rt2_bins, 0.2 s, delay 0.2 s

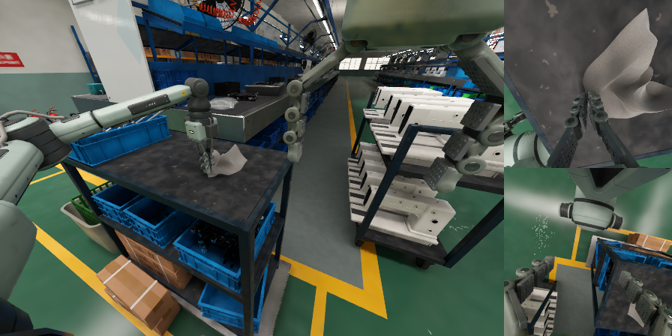R 333 6 1085, 0 0 -100, 0 100 0, 116. L 529 383 889, -1 0 -100, 100 -9 -1, 4. Camera 150 39 1177, 78 37 -51, 43 -90 0

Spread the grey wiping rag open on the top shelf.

0 128 128 128 128 128 128 0 117 127 153 128 122 130 255
